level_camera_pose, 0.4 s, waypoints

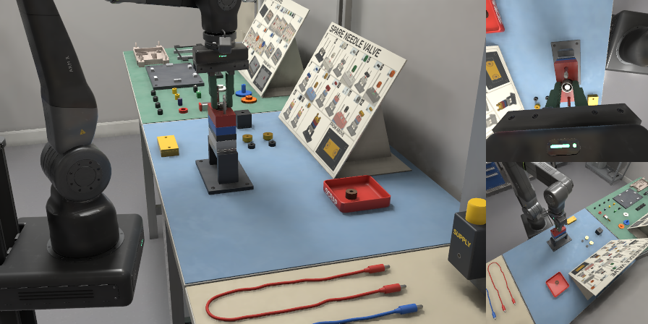R -51 419 1248, 0 100 0, -97 0 -24, 22. Base. Camera 598, -1 41 91, 100 1 0
R487605562500600500403500476022 B500500500

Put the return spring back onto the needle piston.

R487605562500600500403500476057
